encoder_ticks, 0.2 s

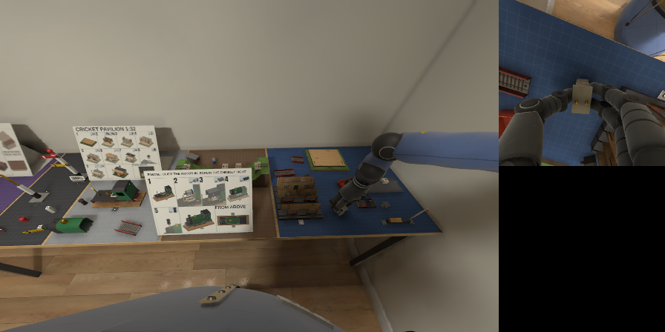R joints 102 54 -124 122 -66 -7 35, 596 -329 52, 0 0 -100, -49 87 0, 21, tips 0 -23 177, 15 21 178, -15 20 178. Torso joints 735. Base. Camera 134 9 750, 66 14 -73, 20 -98 -1
3206,2666,637,3440,1302,1966,2446,21,0,-23,177,15,21,178,-15,20,178,735,0,0,2048

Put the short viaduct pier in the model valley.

3208,2667,638,3442,1299,1968,2447,3,0,-3,168,15,6,172,-15,5,172,735,0,0,2048
